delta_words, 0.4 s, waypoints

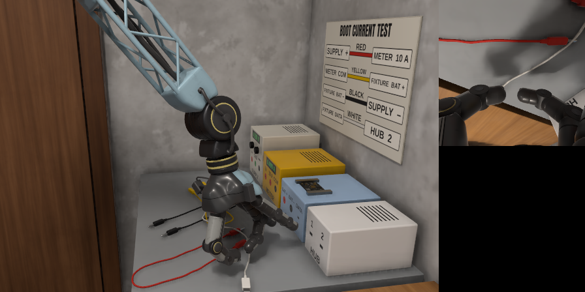R 46 421 666, 22 97 -11, 74 -9 67, 16, tips 0 -21 158, 30 125 157, 0 18 160, -30 125 157. Camera 1261, 0 28 96, 100 0 0

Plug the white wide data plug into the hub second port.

R up 7 near 17 tipnear 1 cw 29 tipleft 1 open 1t500500500i500500500m500499500r500501500
